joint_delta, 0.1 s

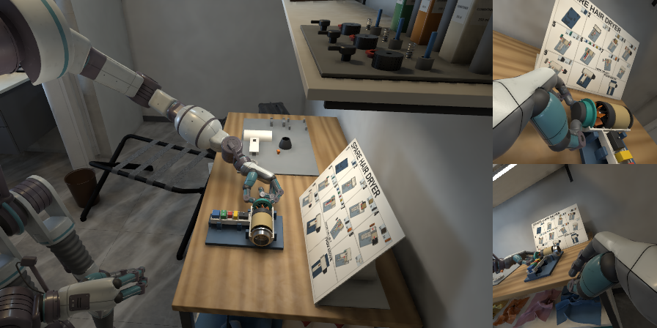R joints -4 43 -38 122 22 -8 60, 383 4 67, 8 86 -50, 97 5 25, 6, tips 22 45 153, 30 71 155, 6 71 154. L joints -3 55 -11 94 121 -18 -4, 582 410 40, 31 -81 -50, -93 -36 0, 20, tips 24 -29 134, 25 -85 135, 9 -54 85. Torso joints 560. Base. Camera 817 -338 728, -31 77 -56, 92 38 2

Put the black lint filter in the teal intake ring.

R500500500500500500500501t500501499i500500500m500500500 L507502488504494509509497t500498499i500503499m500500501 B500500500
